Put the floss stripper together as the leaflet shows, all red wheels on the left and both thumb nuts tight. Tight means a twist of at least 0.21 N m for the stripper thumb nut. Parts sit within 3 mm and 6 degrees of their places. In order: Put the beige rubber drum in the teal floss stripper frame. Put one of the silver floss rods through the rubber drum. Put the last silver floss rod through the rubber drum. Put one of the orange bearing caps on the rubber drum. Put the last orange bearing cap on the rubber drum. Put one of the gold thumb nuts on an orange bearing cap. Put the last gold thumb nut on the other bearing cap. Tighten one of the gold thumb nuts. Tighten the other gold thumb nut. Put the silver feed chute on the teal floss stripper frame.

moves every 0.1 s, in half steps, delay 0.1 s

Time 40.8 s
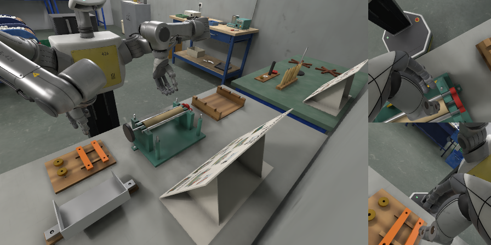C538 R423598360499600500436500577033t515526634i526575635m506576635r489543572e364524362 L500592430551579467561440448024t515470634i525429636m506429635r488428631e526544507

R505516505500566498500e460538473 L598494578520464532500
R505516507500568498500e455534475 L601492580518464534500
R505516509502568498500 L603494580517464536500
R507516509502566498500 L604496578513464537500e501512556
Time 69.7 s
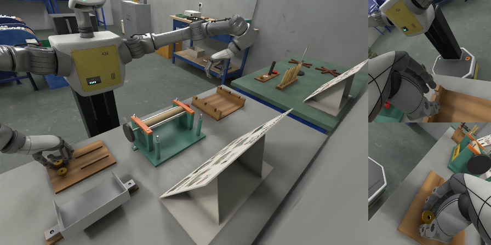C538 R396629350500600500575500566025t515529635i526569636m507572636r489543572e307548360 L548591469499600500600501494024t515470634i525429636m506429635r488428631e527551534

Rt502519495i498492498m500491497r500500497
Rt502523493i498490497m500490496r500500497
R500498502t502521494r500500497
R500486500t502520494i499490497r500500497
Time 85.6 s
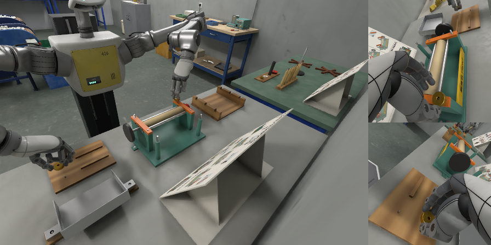C538 R404618340500600500576500566020t516532634i526567635m506571635r489547560e315545358 L501596425500600500524500597039t514477634i525421635m507422635r489456572e524542536

R503410508t500518494e501470512
R517394520t500518494e509462511
R532394534t500518495e521462507
R555424556t500518495e534466502
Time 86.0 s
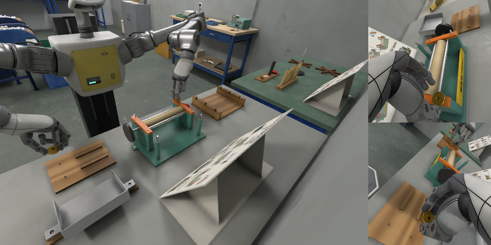C538 R407600342500600500576500565020t516532634i526567635m506571635r489547560e314540360 L501596425500600500524500597039t514477634i525421635m507422635r489456572e524542536

R576460575t500518495e550472496
R585484586t500518494e561476490
R587496588t500518494e567480490
R590498592t499518494e576478493
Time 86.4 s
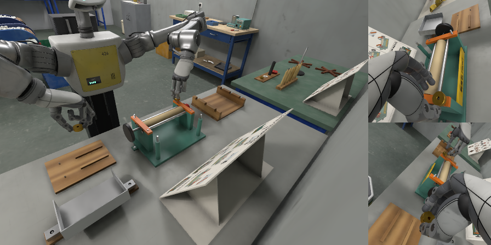C538 R423592358499600500576501565020t516532634i526567635m506571635r489547560e323533360 L501596425500600500524500597039t514477634i525421635m507422635r489456572e524542536

R590498594t499518495e582478496
R590498594t499518495e589478499
R588500592t499518495e591480503
R581504583t499518494e590484507
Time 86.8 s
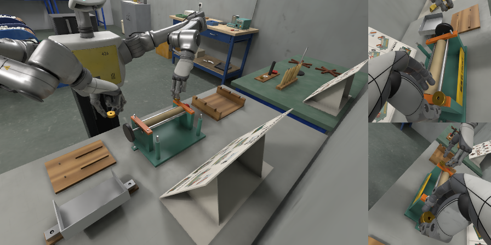C538 R443592378499600500576501566020t516532634i526567635m506571635r489547560e341527360 L501596425500600500524500597039t514477634i525421635m507422635r489456572e524542536

R571508568t499518494e579492506
R544518543t499518494e555504501
R519524520t499518495m500489496e528512497
R503518506t499518495e511512495
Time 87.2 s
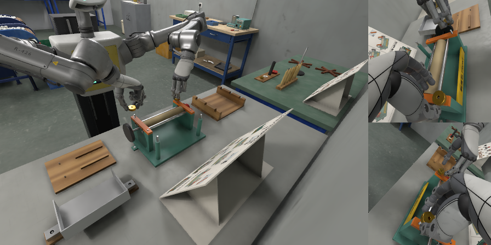C538 R456595391499600500575501566020t516532634i526567635m506571635r489547560e357524361 L501597426499600500524500597039t514477634i525421635m507422635r489456572e524542536

Rt499518495e503508496
R496498500500498498500t499518494
R498498500t499518494
Rt499518494
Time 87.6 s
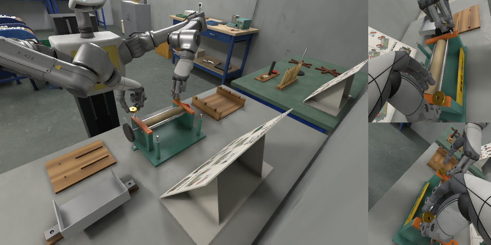C538 R456596391500600500575500566020t516532634i526566635m507571635r489547560e358525361 L501596426500600500524500597039t514477634i525421635m507422635r489456572e524542536

Rt499518494
Rt498518495
R496498500t498518495
Rt498518495
R496498500t498518494i498493498
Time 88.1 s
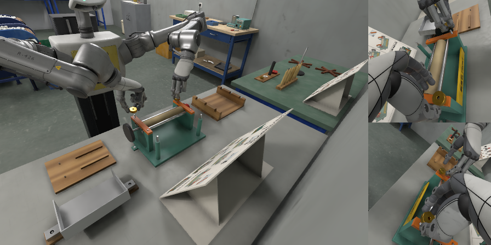C538 R456596391500600500575500566020t515532634i526566635m507571635r489547560e358525361 L501596426499600500524500597039t514477634i525421635m507422635r489456572e524542536

Rt498518494
Rt498518494
Rt498518494
R498500500t498518494
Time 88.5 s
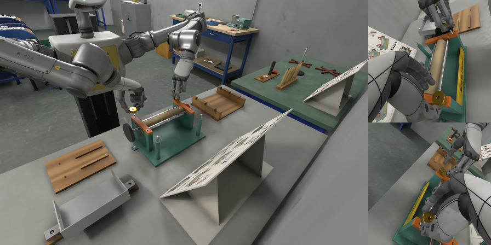C538 R456596391500600500575500566020t516532634i526567635m507571635r489547560e357525361 L501596426499600500524500597039t514477634i525421635m507422635r489456572e524542536

R500504498t498518494
R502508498t498518494
R502508500t498518494
R500508500t498518494m500489495
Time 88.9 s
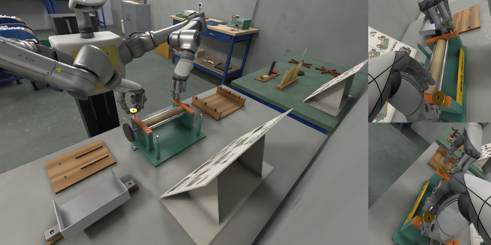C538 R456598390500600500575500566020t516532634i526567635m507571635r489547560e358526360 L501596426499600500524500597039t514477634i525421635m507422635r489456572e524542536

R498508500t497518494
R498504500t497518495
Rt497518494m500490496
Rt497518494
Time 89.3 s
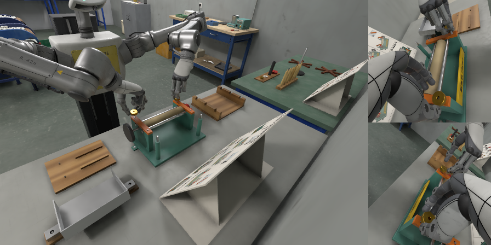C538 R457599390500600500575500566020t515532634i526566635m507570635r489547560e358527360 L501596426500600500524500597039t514477634i525421635m507422635r489456572e524542536

Rt497519494
Rt497519494
Rt497519494
R498502500t497519494
R498504500t497518494
Rt497518494
R496504500t497519494 L498498500
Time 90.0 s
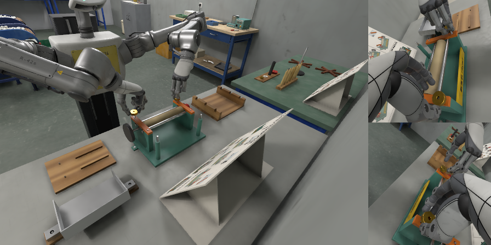C538 R457599390500600500575500566020t515532634i526566635m507570635r489547560e359527360 L501596426500600500524500597039t514477634i525421635m507422635r489456572e524542536

Rt497518494
R498504500t497518494
Rt497518495
Rt497518495
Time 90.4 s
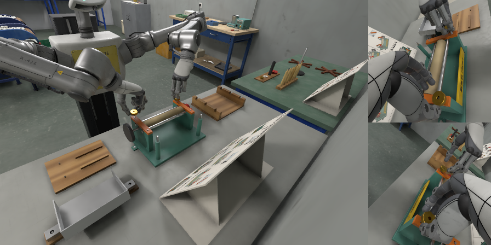C538 R457599390500600500575500566020t515532634i526566635m507570635r489547560e359527360 L501596426499600500524500597039t514477634i525421635m507422635r489456572e524542536

R496502500t497519495
R496500500t497519494i499494498
R498496502t496519494
R498494502t496519494
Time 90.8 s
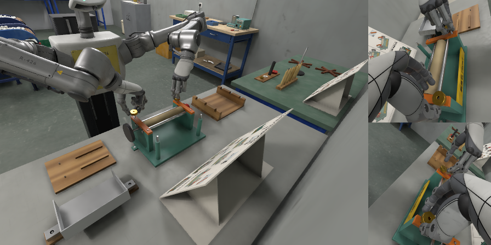C538 R457599390500600500575500566020t515532634i526566635m507570635r489547560e358527360 L501596426499600500524500597039t514477634i525421635m507422635r489456572e524542536

R496494502t496519494
R496498502t496519494
R498502500t496519494
R498504500t496519494
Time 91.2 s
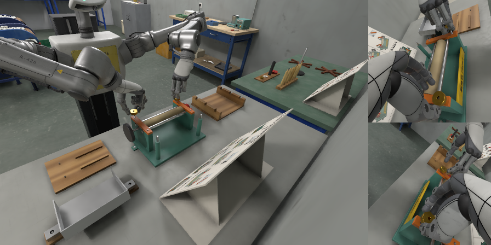C538 R457599390500600500575500566020t515532634i526566635m507570635r489547560e358527360 L501596426500600500524500597039t514477634i525421635m507422635r489456572e524542536

R498504500t496519494
R496504500t496518494
R496502500t496518494
Rt496518494
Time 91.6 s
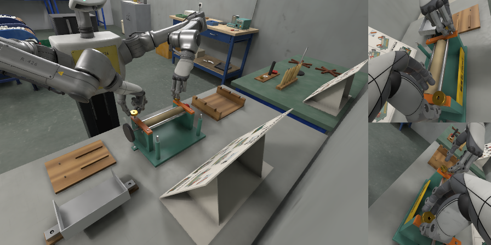C538 R457600390500600500575500566020t516532634i526566635m507571635r489547560e359527360 L501596426499600500524500597039t514477634i525421635m507422635r489456572e524542536

Rt496518494
Rt496518494
Rt496518494
R498500500t496517495 L496502500
R498504500t495517495 L494510501
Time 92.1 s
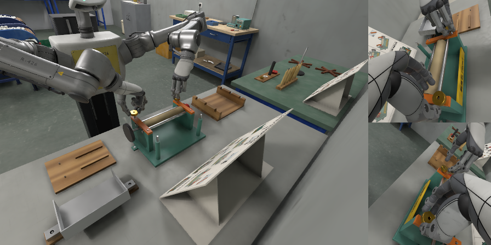C538 R457600390500600500575500566020t516532634i526567635m507571635r489547560e359527360 L501596426499600500524500597039t514477634i525421635m507422635r489456572e524542536

R498508500t495517495 L494516501
R496508500t495517495 L494520501
R496504500t495517495 L494522503498500498500
Rt495517495 L494518503
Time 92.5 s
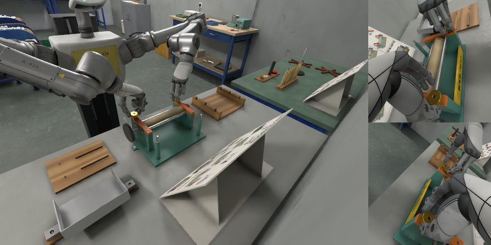C538 R457602391500600500575500566020t516532634i526567635m507571635r489547560e359528360 L500601426500600500524500597039t514477634i525421635m507422635r489456572e524543536

Rt495517495 L494510503
Rt495516495 L496504500
Rt495516495
Rt495516495
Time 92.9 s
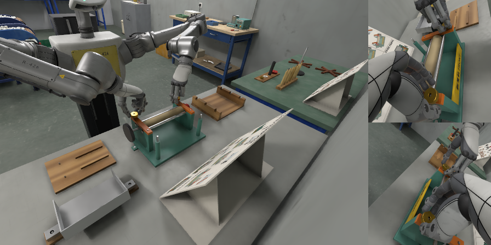C538 R457602391500600500575500566020t516532634i526567635m507571635r489547560e359528359 L500603426500600499524501597039t514477634i525421635m507422635r489456572e525544537

Rt495516495
Rt495516495
Rt495516495
Rt495516495i499494498 L494496499
Rt495516495
Rt495516495
R496498500t495516495
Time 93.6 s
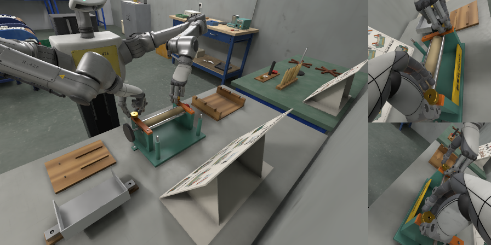C538 R457602391500600500575500566021t516532634i526567635m507571635r489547560e359528359 L500603426500600499524501597039t514477634i525422635m507422635r489456572e525544536

Rt495516495
Rt496512496i499496499m499492497 Lt500499500i500501500
Rt498504499i500499500m500497499
Rt500499500i500501500m501500500
Rm500501500
Rt500499500i500501500
Rt500499500m500501500
Rt500497500i500503500m500502500
R498500500t499494500i500509500m500506500r500499503
Ri499509500m500506500r500499506
Ri499506500m500503500r500499506
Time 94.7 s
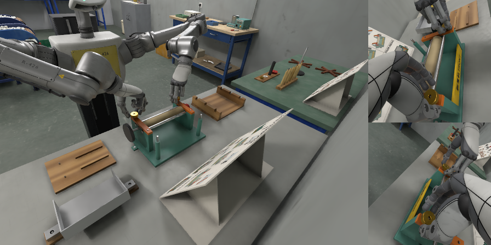C538 R457602390500600500575500566030t515528634i527572635m507576635r489546561e359528359 L499603426500600499524501597038t514476634i525422635m507422635r489456572e525544536

Rt500498500m500499500r500499506
Rr500498505
R498498502502494500500r500498504
R500500498500454500500
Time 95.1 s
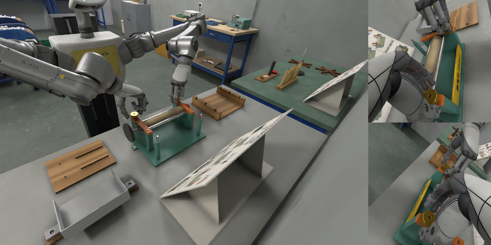C538 R457602390500600500575500567038t514524634i526578635m507578635r489544570e359529359 L499603426500600499524501597038t514476634i525422635m507422635r489456572e525544536

R501504496500412500500
R503504496502394500500 L500500500
R502500500500390502500e604540509
R498498502500390502500
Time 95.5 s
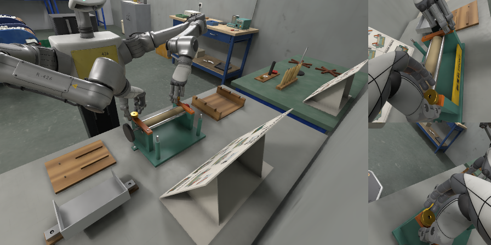C538 R457603389500600501530499595038t514524634i526578635m507577635r489543571e370538357 L500603425500600499524501597038t514476634i525422635m507422635r489456572e525544536

R499498504500388502500
R498498502498388502500 L496498502
R498498502498390500500e593502549
R498498502498390500500
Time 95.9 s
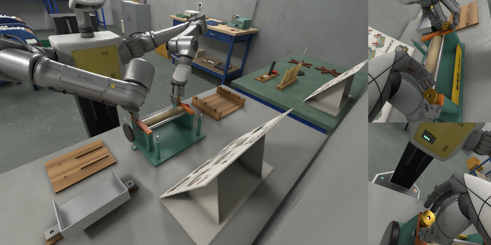C538 R458603389500600501450499586038t514524634i526578635m507577635r489543571e391543362 L500603426500600499524501597038t514476634i525422635m507422635r489456572e525544536

R496498502496388502500e568466562
R498498502496388502500e554428578
R498496502496388500500t500501500i500499500m500498500e539410584 Lt500497500i500502500m500502500
R496494500496390500500t501504500i500496500m500495500e518428564 Lt501494500i500505500m500505500
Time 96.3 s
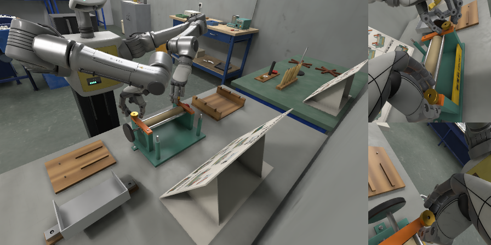C538 R459603390500600501402500521038t514524634i526578635m507577635r489543571e404535375 L500603426500600499524501597038t514476634i525422635m507422635r489456572e525544536

R494494499498390500500m500495500
R496498497498388500500t501504500i500496500m500495500e484460520 Lt501495500i500505500m500505500
R496498497498388500500t501503500i500496500m500495500 Lt500498500i500505500m500505500
R496496500498390500500t500499500i500496500m500495500 Lt500499500i500505500m500505500
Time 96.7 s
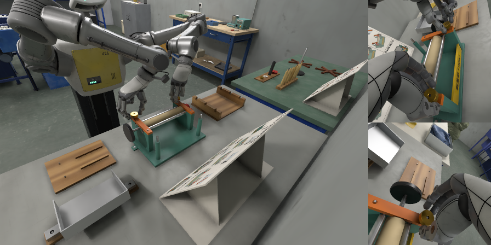C538 R459603390500600500425500434029t515527634i526574635m507571635r489543571e401520384 L500603426500600499524501597028t515472635i525428635m507428635r489456572e525544536

R498496502498402498500i500496500m500495500 L496498500500506500500i500505500m500505500
R498496500498474498500i500496500m500499500e492492501 L498500498502538500500i500505500m500500499
R498496500500550500500t500499500i500496500 L498500498502572500500i500506500e520542463
R500500500500592500500t500504500i500499500m500497499 L500500500500594500500i500506500m500499500
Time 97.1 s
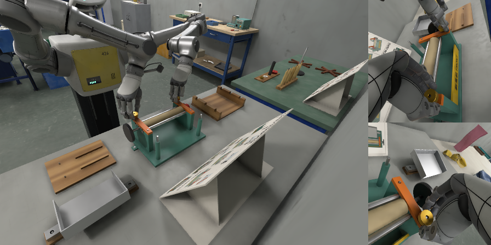C538 R459602391500600500463500407026t515526634i526570635m507568636r489543571e396517383 L499603426500600500535500594025t515473635i525433636m507430636r489456572e525544535

R500502500500608500500t501511498i499496499m499494498r500501498 L500500502500608500500
R496500500500614500500t501518495i498493497m499490496r500500497e536542496 L496498500502614500500t501490498i499506498m500503500r500500499
R496498499500614500500t501517495i499492497m499489495r500500497 L496498499502616500500t502483496i498509496m500506498r500500497
R498500498500616500500t501518495i499491497m500488495r500500497 L496498499502618500500t503477493i498511495m500508496
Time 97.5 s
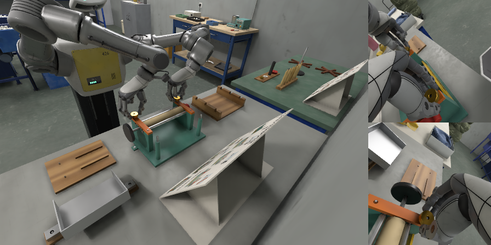C538 R459602390500600499409500458023t515529634i525568635m506568636r489544569e404523384 L499603426500600499590500543024t515473635i526435637m507430635r489456572e529554520

R498498498502616500500t501517496m500489496r500500497e492538467 L496498499504618500500t502478494r500500497e487516379
R496498499502616498500t501516496m500488496r500500497 L494496497504616500500t502479494r500500497
R496498499500616498500t501516496r500501497 L492496497502616498500t502479494m499506498r500500497e471486397
R496498499502618498500t500508498i499496499m500494498r500500499e444506455 L492498497502618498500t501489497i498506498m500503499r500500499e461446412
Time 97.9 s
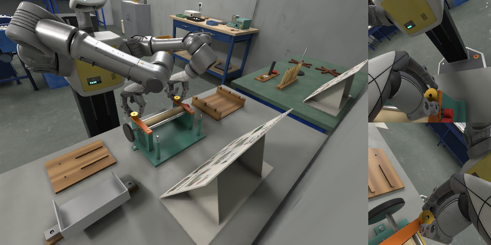C538 R459602390499600499414500552022t515530634i526568635m507568636r489544565e400530375 L499603426498600499586501448021t515471635i527435635m507432634r489456567e526558493

R496498497502618498500t500500499i499500500m499500500r500500502 L492496497501618496500t500500499i499500500m500500501r500500502e455422427
R496498497502566498500t500499500i500501500m500501500 L492496497502564498500t500501500m500499500e463428458
R496500499502472498500i500501500 L492498499502472498500i500501500e486458502
R500502502502406500500m500500499 L500500502502408498500t500501500i500502499m500498499e507482537
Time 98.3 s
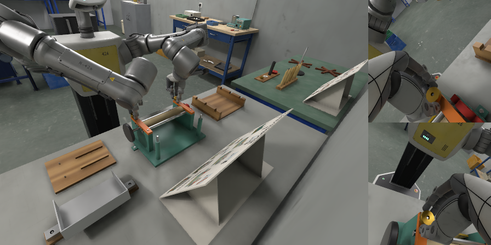C538 R458602389499600500457500590025t515528634i526570635m507571637r489544566e393530371 L498603426499600500544501410024t515472634i527431636m507432635r489456568e520544486

R502500504500386500500t500499500i500502500m500500499 L506500503500386498500t500501500i500501499m500498500
R500498502498384500500t499496500i500505500m500504499 L504496501500382500500t499505500i499496499m500495500e520490578
R496498500498384500500t499494500i500506500m500509499r500500502 L498494502500382500500t499506500i500489499m500492501r500500502
R494498501498382500500t501504500i500496500m500499499r500500505e529476541 L496494502498382500500t501494500i499500500m500502501r500500503e510478599
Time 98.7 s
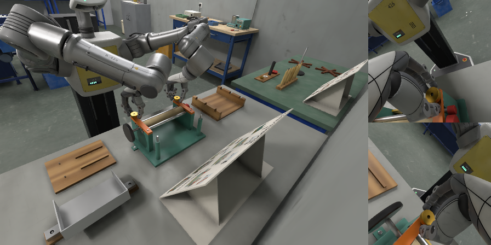C538 R459603389500600500408500539029t515527634i526572635m507572636r489544566e402530377 L499603426500600500592500461028t514474634i527431635m507429634r489456568e523542497

R494498501498382500500t501505500i500496500m499500500 L496496502498382500500t501492500i499500500m500503501
R496496500498384500500m500501500 L498496502498382500500i499499500e492468602
R496498500498382500500t500499500i500496500m500503500 L498498502498382500500t500498499m500504500
R494496501498392500500i500496500e470464506 L496498502498392500500i500497500m500505500e473454576
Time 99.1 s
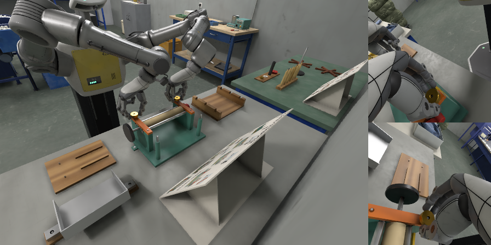C538 R460603390500600501417500445028t515529634i526570635m507576635r489544571e402522383 L500603425500600501583499556029t515473635i526426635m507429635r489456571e522533523

R494496501498410500500i500498500 L494496503496410500500m500505500
R496498499498422498500t501507499i499498499m500497499r500500499 L494496501496422499500t501495499i500501500m500501499
R500498500498450498500t501514497i499494498m500494498r500500497 L496498500498452498500t501487497i499505499m500504497r500500498
R498498500500508500500t502520495i498492497m500492498 L496498502498508500500t502480495i499508498m499507496r500500497e512522502
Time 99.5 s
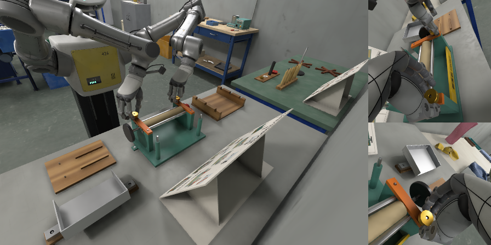C538 R459603390500600500466500406028t515528634i526569635m507575634r489544571e396517382 L499603426500600501533499594028t515473634i526425635m507431636r489456571e516524532

R498498500500556500500t501518495r500500497 L498500502498556500500t502480495i499508498m499509496r500500497e534560486
R500498500500580500500t501517495i498490497m500496499r500500497 L498498500498580500500t501482495r500500497
R496498499500598500500t501516496i498488497m500496499r500500497e542528511 L496496497500600500500t501484496m500511496r500500497
R496498497500612500500t501515496r500500497e538520515 L495498495500612500500t501484496r500500497
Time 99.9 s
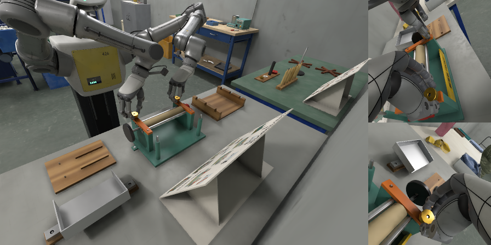C538 R459603391500600499437499422022t516532633i526570635m507570633r489544567e401520384 L500603426500600500562500578022t515468634i525431634m506430635r489456568e521533529

R496498497500616500500t501516495r500501497 L493498495500616502500t501484496r500499497
R496498499500616498500t501517495r500501497e512536482 L494496497502618502500t501483495i500502500r500499497e506536384
R496498497502618498500t500516495r500501497 L493498495502618500500t501482495i500501500r500499497
R494498499502616500500t500516495 L491498495502618500500t501482495r500499497e488526387
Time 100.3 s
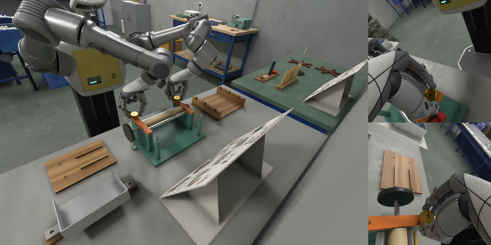C538 R460603390499600499400500507022t515532634i526569636m507569633r489545563e405527382 L500603426500600499600500494022t515470634i525432634m507431635r489455563e525543504

R494498499502616500500t500516495r500501498 L491498495502618500500t501482495e477508394
R494498499502618498500t500510497i499493498m500498499r500501499 L489498495502618498500t500489497m500506498e472502407
R494498499502618498500t500502500i500499500m500499500r500500501 L490496497501616496500t500499500i500501500m500501500r500501501e472498423
R494498499502580500500t500499500i500501500m500501500 L490498497502580498500t500501500i499500500m499500500e480496450
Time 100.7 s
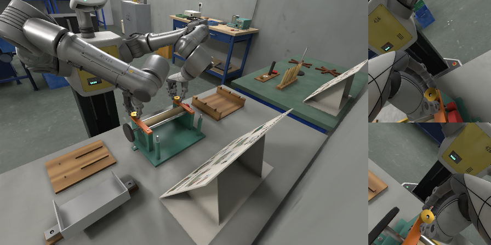C538 R459603389499600499433500574022t515531634i526569636m507569633r489546561e398528375 L500603426499600499567500426023t515470634i525431634m507431635r489454561e521544490

R494498499502492498500i500501500m500501500r500499501 L490498499502492498500t500501500i500499500m499500500e495496491
R498498500502418498500i500502500m500501500 L498500502502418498500t500501500m500498500r500500501e510496529
R504500503500388500500t500500499m500500499 L504500503502388500500t500501500
R502500504498382500500t499497500i500504500m500504500 L504498503500382500500t499504500i500497500m500495500e519490572
